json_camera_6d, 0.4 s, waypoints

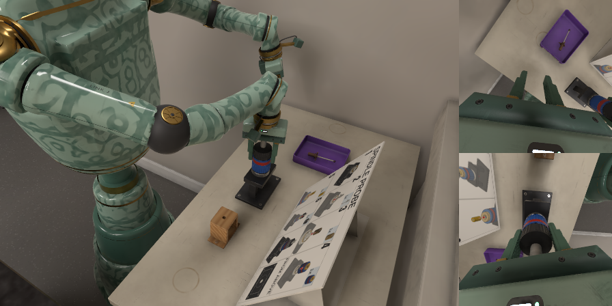R 91 9 918, -2 75 66, -98 -16 15, 52. L 167 -204 1065, 32 73 61, -7 66 -75, 34. Base. Camera 755, 1 -75 -67
{"right": {"position": [0.091, 0.009, 0.918], "rotation": [-0.216, 0.641, -0.736, -0.976, -0.155, 0.151], "gripper": 0.052}, "left": {"position": [0.167, -0.204, 1.065], "rotation": [0.946, -0.193, -0.260, -0.071, 0.659, -0.749], "gripper": 0.034}, "base": [0.000, 0.000, 0.000]}

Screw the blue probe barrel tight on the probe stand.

{"right": {"position": [0.091, 0.007, 0.920], "rotation": [-0.875, 0.312, -0.370, -0.484, -0.584, 0.652], "gripper": 0.041}, "left": {"position": [0.168, -0.204, 1.066], "rotation": [0.946, -0.193, -0.259, -0.071, 0.658, -0.750], "gripper": 0.034}, "base": [0.000, 0.000, 0.000]}
